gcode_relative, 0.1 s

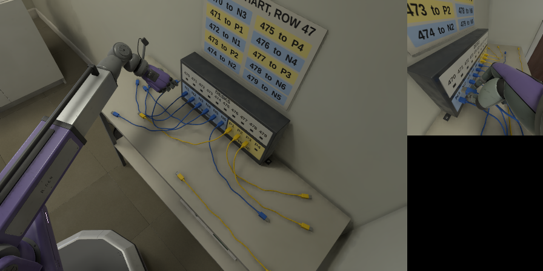R 729 359 169, 61 18 -77, 27 -96 -1, 0, tips 17 39 121, 16 60 122, 7 33 70, -8 29 64, -17 31 56. Base. Camera 419 -312 873, 33 46 -82, 85 -52 5

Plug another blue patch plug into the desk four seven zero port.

G91 G1 X5.8 Y0.6 Z-3.3 A0.1 B0.0 C-0.5 S0.3
M100 (thumb) -0.1 -1.6 1.0
M100 (index) 0.0 1.4 1.0
